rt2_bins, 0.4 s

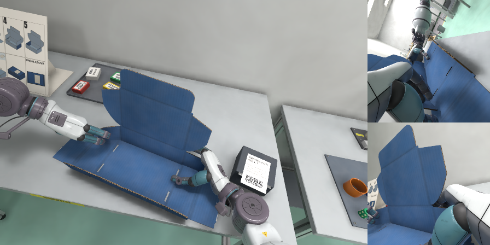R 769 -107 32, -10 83 -54, 88 34 35, 75, tips 28 10 154, 30 106 155, 6 106 155. L 703 185 42, 52 -15 -84, -6 98 -21, 37, tips 22 -29 153, 29 -84 154, 6 -87 154. Base. Camera 454 -207 599, 63 23 -74, 46 -88 13

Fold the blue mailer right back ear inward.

0 128 128 128 128 128 128 144 129 135 127 128 122 128 128 122 128 144 141 126 131 111 150 181 128 128 128 128 128 128 127 128 128 128 128 128
